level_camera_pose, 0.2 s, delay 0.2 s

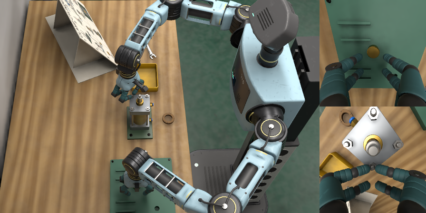R -56 1302 883, 0 100 0, -65 0 -76, 8, tips 19 -12 109, 19 12 109, -19 12 109, -19 -12 109. L -14 1389 547, 0 100 0, 100 0 6, 41, tips 18 29 131, 19 -29 131, -19 -28 131, -19 29 131. Base. Camera 1447, 4 84 54, 100 -5 0
R486825471500600500435500424008t500500500i500500500m500500500r500500500 L496847387500600500600500506041t500500500i500500500m500500500r500500500 B500500500

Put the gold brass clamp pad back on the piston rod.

R486826471500600500435500424000t500503499i500495499m500493499r500507499 L496847387500600501600500506041
